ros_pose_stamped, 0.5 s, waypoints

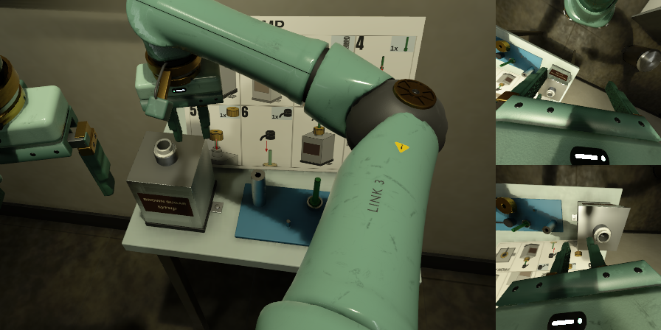R 518 -175 218, 0 0 -100, 0 100 0, 32. L 347 -39 337, 0 0 -100, 0 100 0, 110. Camera 75 -244 696, 61 -2 -79, -10 -99 -6
right_pose: {position: {x: 0.5175, y: -0.1746, z: 0.2179}, orientation: {x: 0.000, y: 1.000, z: 0.001, w: 0.001}}
right_gripper: {position: 0.0317}
left_pose: {position: {x: 0.3467, y: -0.0385, z: 0.3371}, orientation: {x: 0.000, y: -1.000, z: 0.000, w: 0.001}}
left_gripper: {position: 0.1100}

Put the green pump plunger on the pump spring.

right_pose: {position: {x: 0.4901, y: -0.3418, z: 0.1852}, orientation: {x: 0.000, y: 1.000, z: 0.000, w: 0.000}}
